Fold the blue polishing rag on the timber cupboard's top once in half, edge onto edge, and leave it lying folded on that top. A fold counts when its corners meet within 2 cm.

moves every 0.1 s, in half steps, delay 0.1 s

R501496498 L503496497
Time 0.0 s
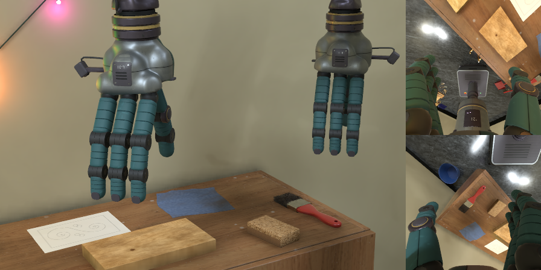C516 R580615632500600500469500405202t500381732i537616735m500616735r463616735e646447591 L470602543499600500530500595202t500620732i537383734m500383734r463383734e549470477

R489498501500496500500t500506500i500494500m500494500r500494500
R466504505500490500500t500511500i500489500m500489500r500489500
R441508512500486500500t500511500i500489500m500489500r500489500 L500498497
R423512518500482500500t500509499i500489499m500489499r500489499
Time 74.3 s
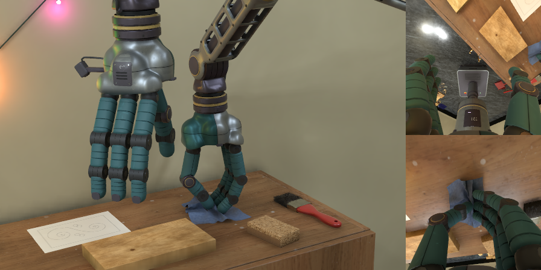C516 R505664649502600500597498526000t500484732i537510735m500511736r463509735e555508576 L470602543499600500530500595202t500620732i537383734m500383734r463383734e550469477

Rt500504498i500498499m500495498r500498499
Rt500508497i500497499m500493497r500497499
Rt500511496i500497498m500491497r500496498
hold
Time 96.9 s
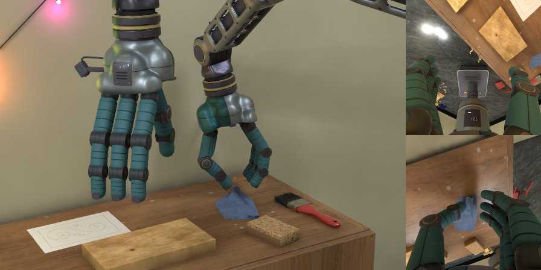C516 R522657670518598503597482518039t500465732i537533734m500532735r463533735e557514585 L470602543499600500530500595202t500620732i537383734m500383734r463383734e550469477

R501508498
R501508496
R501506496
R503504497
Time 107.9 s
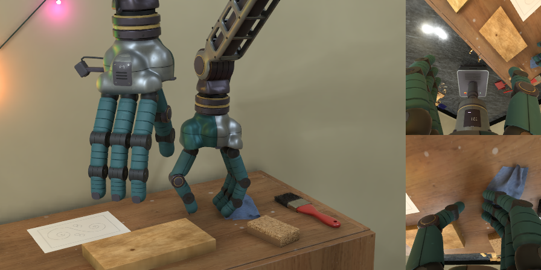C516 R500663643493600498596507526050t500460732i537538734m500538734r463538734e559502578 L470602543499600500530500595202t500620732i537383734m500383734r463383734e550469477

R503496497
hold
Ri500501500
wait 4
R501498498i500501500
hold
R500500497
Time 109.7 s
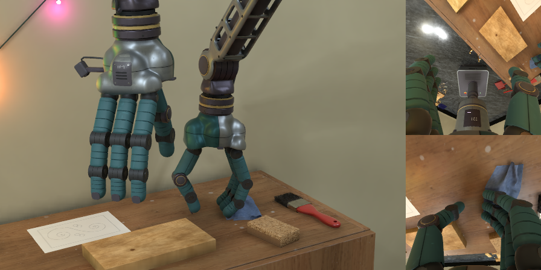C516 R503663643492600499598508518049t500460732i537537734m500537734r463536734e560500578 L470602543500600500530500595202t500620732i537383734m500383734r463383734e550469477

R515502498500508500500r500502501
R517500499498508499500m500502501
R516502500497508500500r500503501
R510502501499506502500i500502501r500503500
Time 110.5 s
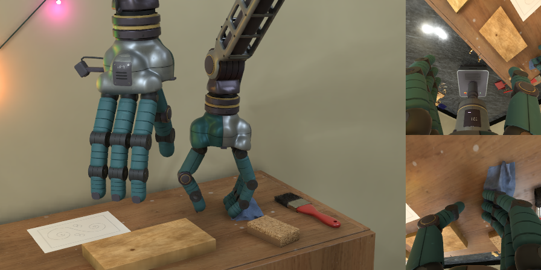C516 R506663643492600499599508510048t500460732i537537734m500537735r463538734e560499578 L470602543499600500530500595202t500620732i537383734m500383734r463383734e550469477

R501494498500500500500t500495499i500509501m500509500r500507500
R504490498t500490499i500516501m500515500r500514500
R504480498t500485499i500523500m500517500r500516500
R504464498t500483500i500517499m500514500r500514500
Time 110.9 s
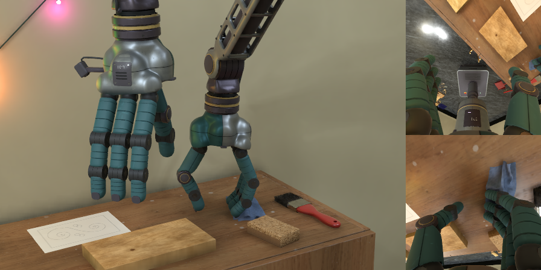C516 R506663643493600499599507510065t500454732i537547735m500547735r463547735e560498577 L470603544500600500530500595202t500620732i537383734m500383734r463383734e550469477

R507444501i500508499
R515428508i500500499
R523424523500500497500t500497500i500498500m500501500
R531430538498500493500
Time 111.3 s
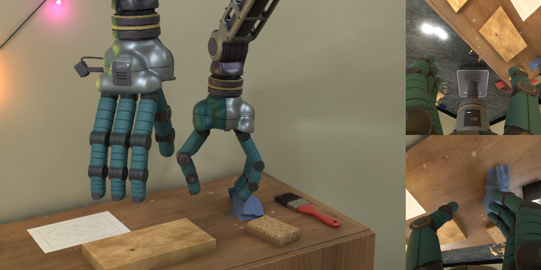C516 R508650645492600500599508510089t500440732i537559734m500558735r463557735e564491576 L470602543500600500530500595202t500620732i537383734m500383734r463383734e550469477

R536442550499498492500
R539450555501498490500
R537458551501498490500
R528470538
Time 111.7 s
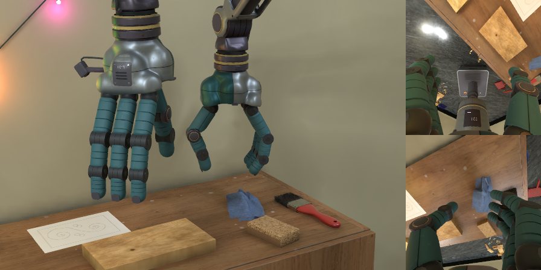C516 R516639656497600500599503511089t500440732i537558734m500558735r463558735e568487578 L470602543500600500530500595202t500620732i537383734m500383734r463383734e550469477

R518482521501500496500
hold
hold
hold
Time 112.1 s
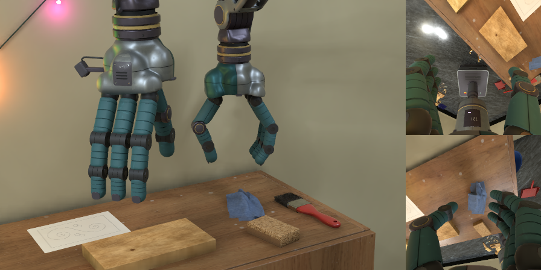C516 R519636660500600500599500511089t500440732i537558734m500558735r463558735e569487580 L470602543499600500530500595202t500620732i537383734m500383734r463383734e550469477

hold
R501496498500500500500
R503498497t500503500i500497500m500497500r500497500
R505504486500496497500t500508500i500492500m500492500r500492500
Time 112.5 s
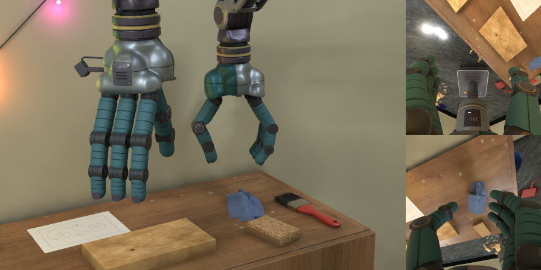C516 R519636660500600500599500511089t500440732i537558734m500558735r463558735e568487580 L470602543499600500530500595202t500620732i537383734m500383734r463383734e550469477

R508514473501492493500t500512500i500488500m500488500r500488500
R510526458502488489500t500512500i500488500m500488500r500488500
R512536447503486484500t500512500i500488500m500488500r500488500
R513544445504484483500t500501500i500499500m500499500r500499500
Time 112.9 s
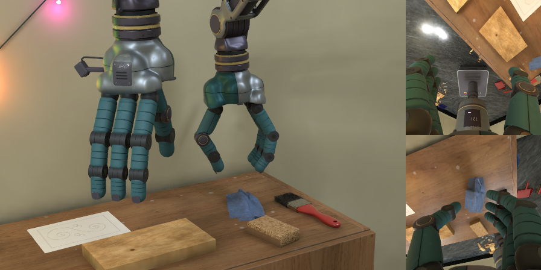C516 R521641654506600501598494518066t500451732i537546735m500546735r463546735e566488577 L470602543499600500530500595202t500620732i537383734m500383734r463383734e550469477

R511548448503482484500t500505499i500498500m500498500r500498500
R511552457503480484500t500504500i500496500m500496500r500496500
R507554461505480486500i500495500m500495500r500495500
R505544470504484490500t500504500i500495500m500495500r500495500
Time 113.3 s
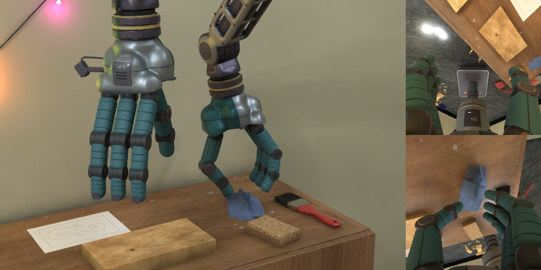C516 R523653644517598505593482531056t500456732i537541734m500541735r463541735e559495568 L470602543499600500530500595202t500620732i537383734m500383734r463383734e550469477

R501526480502490494500t500503500i500499500m500498500r500498500
R502508491t500502500i500499500
Rt500503500i500498500m500498500r500498500
R503496497500500500500t500501500i500499500m500499500r500499500
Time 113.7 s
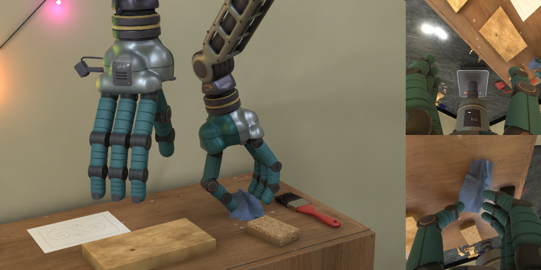C516 R524659641521597508590477537050t500459732i537538734m500538735r463538735e554500564 L470602543499600500530500595202t500620732i537383734m500383734r463383734e550469477

Rm500501500
R501496498t500499500m500501500r500501500
hold
hold
R500496497
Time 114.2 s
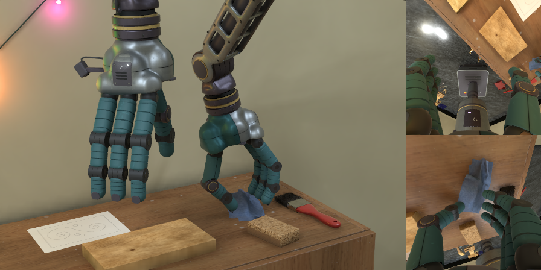C516 R524659641521597508590477537050t500460732i537537734m500538735r463538735e554500564 L470602543499600500530500595202t500620732i537383734m500383734r463383734e550469477

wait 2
R501496498
hold
R501498498
R501502498502498501500
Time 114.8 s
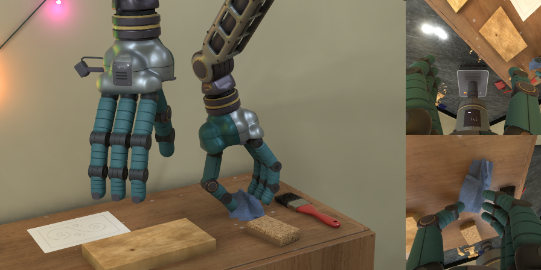C516 R524659641521597508590477537050t500460732i537537734m500538735r463538735e554500564 L470602543499600500530500595202t500620732i537383734m500383734r463383734e550469477

R501506498
R501506498
R501506498
R501504498
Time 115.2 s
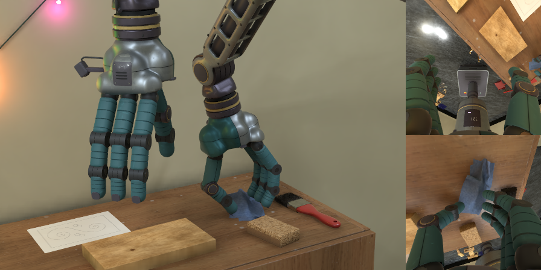C516 R524661642521597508590478538050t500460732i537537734m500538735r463538735e554501564 L470602543499600500530500595202t500620732i537383734m500383734r463383734e550469477

R500504497
R500502497
R503494497
Rt500498501
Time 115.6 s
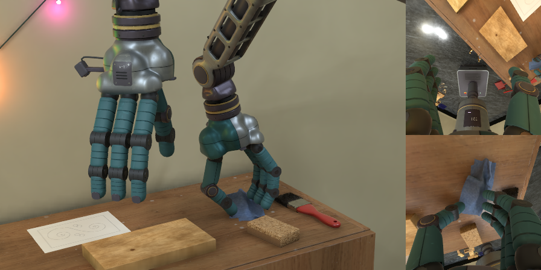C516 R523662641520598508590478538048t500461731i537537734m500538735r463538735e554502565 L470602543499600500530500595202t500620732i537383734m500383734r463383734e550469477

R501496498
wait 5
R501498498
hold
hold
R503498497
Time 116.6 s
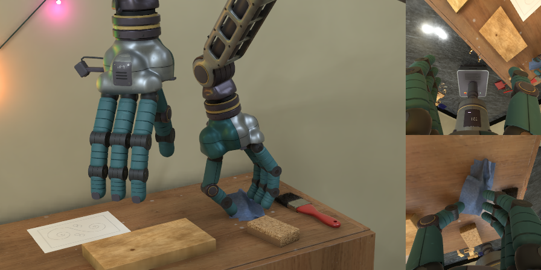C516 R524662641520598508590478538049t500460732i537537734m500538735r463538735e554502565 L470602543499600500530500595202t500620732i537383734m500383734r463383734e550469477

R502496494
R505498488
R508498485
R510498482
R510498482
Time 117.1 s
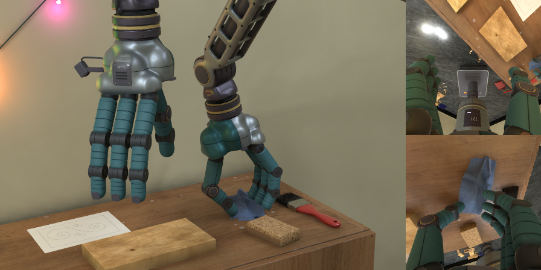C516 R524662640520598509590478538049t500460732i537537734m500538735r463538735e554501564 L470602543500600500530500595202t500620732i537383734m500383734r463383734e550469478

R510498482
R510498482
R510496485t500498501
R508496488
